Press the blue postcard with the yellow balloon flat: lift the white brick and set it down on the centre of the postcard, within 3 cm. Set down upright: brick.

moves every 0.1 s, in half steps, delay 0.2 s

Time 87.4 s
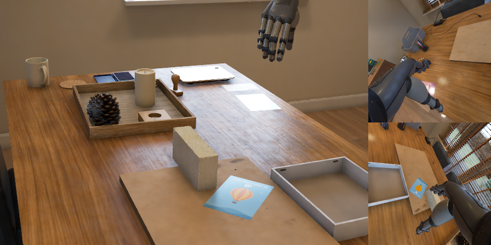C523 R562576547500600500459500409096t515488623i521606624m504606625r487607622l472604602e603467607 L641576440500600500541500591096t515512623i521394624m504394625r487393622l472396602e730545462

hold
R498500499
R492500499499502502500
R477500497496504505500
R462500496494506508500
R447500496493510510500
R434502495491514511500
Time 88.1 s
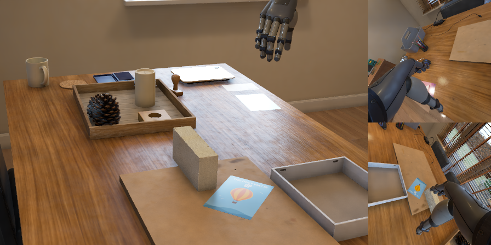C523 R559576546498600498457497410096t515488623i521606624m504606625r487607622l472604602e600470610 L641576440500600500541500591096t515512623i521394624m504394625r487393622l472396602e730545462

R423504492488516512500
R414508492490518513500
R408512495490522513500
R407518494491526511500
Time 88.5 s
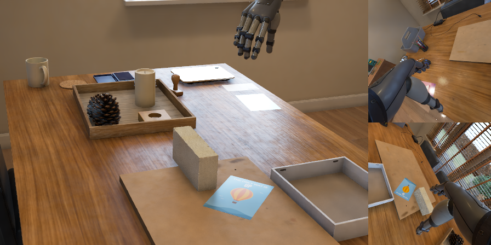C523 R543577545489599492449487415096t515488623i521606624m504606625r487607622l472604602e592480618 L641576440500600500541500591096t515512623i521394624m504394625r487393622l472396602e730545462

R407524494491528509500e451600537
R409532493492530508500e451612533
R417542490492530503500e453616518
R426550485496530500500e455616502
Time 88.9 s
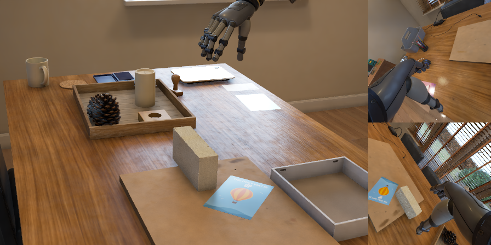C523 R523581543480597488435478427096t515488623i521606624m504606625r487607622l472604602e582500625 L641576440500600500541500591096t515512623i521394624m504394625r487393622l472396602e730545462

R437556479497528497500e459616489
R451560472499526493500e463614475
R465564465501524492500
R477562459503522488500
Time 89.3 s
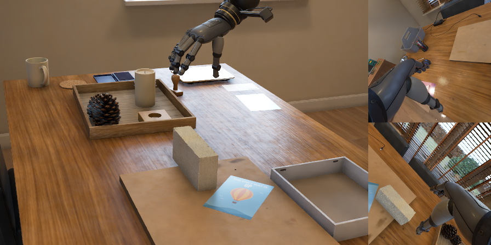C523 R508593540480597490421478444096t515488623i521606624m504606625r487607622l472604602e573524623 L641576440500600500541500591096t515512623i521394624m504394625r487393622l472396602e730545462

R489560456504520486500
R499554453506516487500
R507548455506512487500e490560448
R512540457506508487500
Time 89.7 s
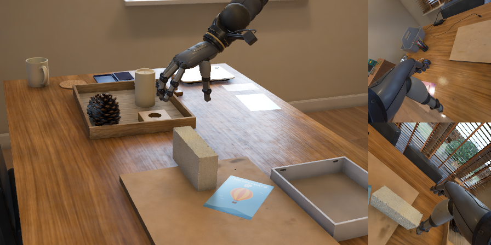C523 R504606531489599494411487456096t515488623i521606624m504606625r487607622l472604602e569543612 L641576440500600500541500591096t515512623i521394624m504394625r487393622l472396602e730545462

R515532461505506489500
R514526469504504491500
R510516478502504495500
R507508488502502496500
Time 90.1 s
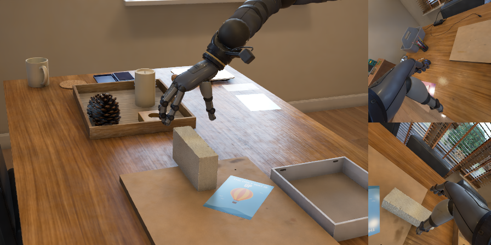C523 R507614523498600499408497461096t515488623i521606624m504606625r487607622l472604602e568551602 L641576440500600500541500591096t515512623i521394624m504394625r487393622l472396602e730545462

R505502493
hold
R500500500
hold
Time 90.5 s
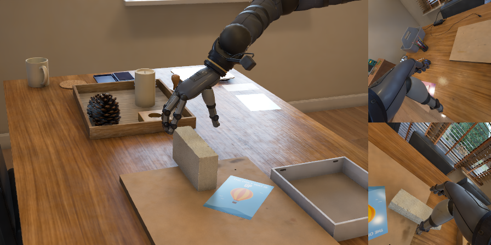C523 R508616520500600500407500462096t515488623i521606624m504606625r487607622l472604602e568553600 L641576440500600500541500591096t515512623i521394624m504394625r487393622l472396602e730545462

R500502500
R503520503
R504542506t500503501i500497501m500497500r500497500l500498501
R504564506t500504501i500495501m500495500r500495500l500497502
R501576503t500507501i500493501m500492500r500492500l500495503
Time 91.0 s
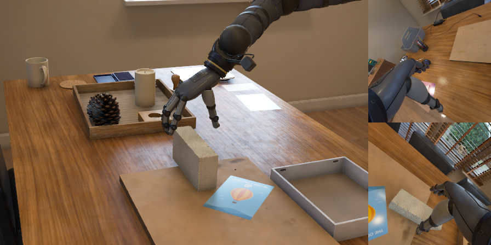C523 R509619521500600500407500462096t515488623i521606624m504606625r487607622l472604602e568554600 L641576440500600500541500591096t515512623i521394624m504394625r487393622l472396602e730545462

R502574501t500506500i500494500m500495500r500495500l500493503
R502560501t500505500i500496500m500495500r500495500l500497502
R502542501t500505500i500496500m500495500r500495500l500499501
R500528500t500504500i500496500m500495500r500495500l500498501
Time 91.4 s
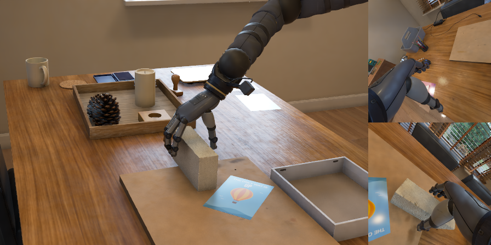C523 R509634521500600500407500462086t515496624i521597625m504598625r488599622l472597606e570561597 L640576440500600500541500591096t515512623i521394624m504394625r487393622l472396602e730545462

R500516500t500507501m500499500
Rt500502500m500498500
Rl500501500
Rt500501500i500497500m500497500r500497500l500496501
